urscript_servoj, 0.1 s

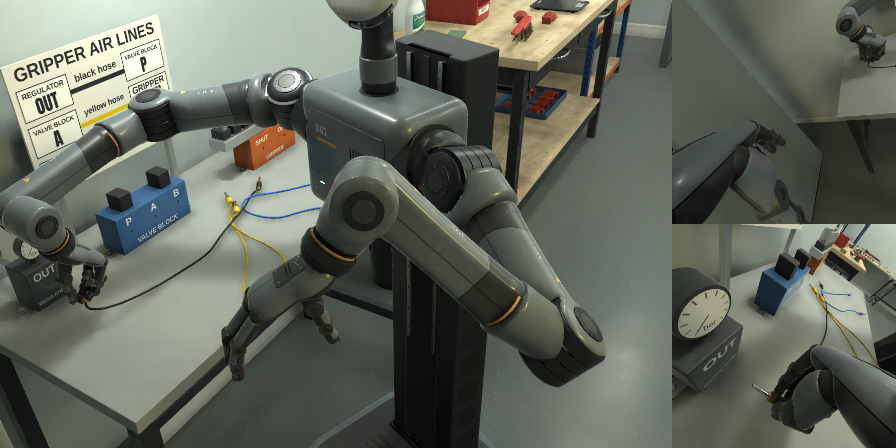R joints 67 60 -71 67 -95 103 2, 569 -316 908, 26 0 -97, -91 -33 -24, 9, tips 17 32 124, 24 57 125, 6 59 124, -14 43 56. L joints 15 62 21 136 80 -99 18, 457 298 1138, 0 0 -100, -91 42 0, 96, tips 17 13 122, 29 -106 123, 6 -107 125, -18 -107 121. Torso joints 654. Base. Camera 745 839 1687, -48 -70 -53, -80 60 -6
servoj([1.1680, 1.0435, -1.2338, 1.1700, -1.6511, 1.8017, 0.0400]) # right
rq_move(231) # right
set_thumb([0.017, 0.032, 0.124]) # right
set_index([0.024, 0.057, 0.125]) # right
set_middle([0.006, 0.059, 0.124]) # right
set_ring([-0.014, 0.043, 0.056]) # right
servoj([0.2536, 1.0833, 0.3614, 2.3656, 1.3938, -1.7323, 0.3176]) # left
rq_move(0) # left
set_thumb([0.017, 0.013, 0.122]) # left
set_index([0.029, -0.106, 0.123]) # left
set_middle([0.006, -0.107, 0.125]) # left
set_ring([-0.018, -0.107, 0.121]) # left
set_torso([0.654])
set_base([0.000, 0.000, 0.0000])

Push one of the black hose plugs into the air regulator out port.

servoj([1.1675, 1.0453, -1.2337, 1.1624, -1.6513, 1.8010, 0.0348]) # right
rq_move(255) # right
set_thumb([0.020, 0.049, 0.118]) # right
set_index([0.023, 0.046, 0.121]) # right
set_middle([0.006, 0.054, 0.122]) # right
set_ring([-0.013, 0.043, 0.056]) # right
set_base([0.000, 0.000, 0.0002])
